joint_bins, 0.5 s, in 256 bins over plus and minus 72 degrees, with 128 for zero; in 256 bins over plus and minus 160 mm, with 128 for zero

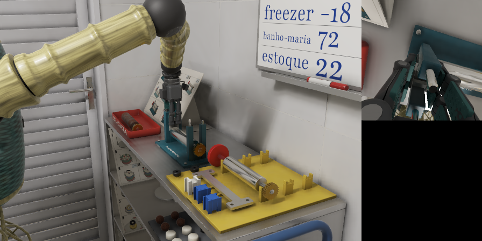R joints 115 14 56 91 116 65 69, 771 57 108, 0 -1 -100, -10 -99 1, 28. Torso joints 695. Base. Camera 88 -1170 546, 48 82 -30, 86 -51 -2

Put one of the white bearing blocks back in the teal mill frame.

127 128 128 128 127 127 128 100 128 128 128 128
